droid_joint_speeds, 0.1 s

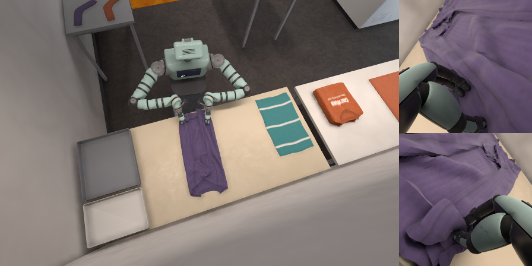R joints 81 61 -66 134 82 -102 112, 459 -109 27, -7 -1 -100, 98 19 -7, 0, tips 15 37 103, 18 50 106, 2 48 105. L joints 80 54 -67 130 75 -106 119, 482 88 16, 0 0 -100, -99 12 0, 43, tips 12 -12 104, 18 -67 106, 3 -67 105. Torso joints 136. Base. Camera 1085 -116 1430, -33 8 -94, 17 98 3

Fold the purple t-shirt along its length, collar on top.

[0.00, 0.00, 0.00, 0.01, 0.00, -0.01, 0.01, 1.00, 0.000, 0.000, 0.000, 0.000, 0.000, 0.000, 0.000, 0.000, 0.000, 0.00, 0.00, 0.00, 0.01, 0.01, -0.01, 0.01, 0.45, 0.000, 0.000, 0.000, 0.001, -0.008, -0.010, 0.000, 0.000, 0.000, 0.000, -0.006, 0.000, 0.00]
